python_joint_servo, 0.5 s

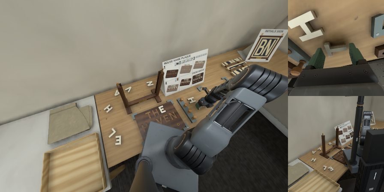R joints 24 43 110 0 28 -51, 448 -174 783, 0 0 -100, 45 -89 -1, 70. Torso joints 486. Base. Head 17 60. Camera 4 185 1497, 48 14 -87, 28 -96 0
arm.servo_j([0.423, 0.756, 1.911, 0.006, 0.480, -0.898])
arm.gripper.move(0.070)
torso.move(0.486)
base.move(0.000, 0.000, 0.000)
head.move(0.288, 1.048)

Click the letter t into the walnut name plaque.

arm.servo_j([0.423, 0.787, 1.904, 0.006, 0.455, -0.898])
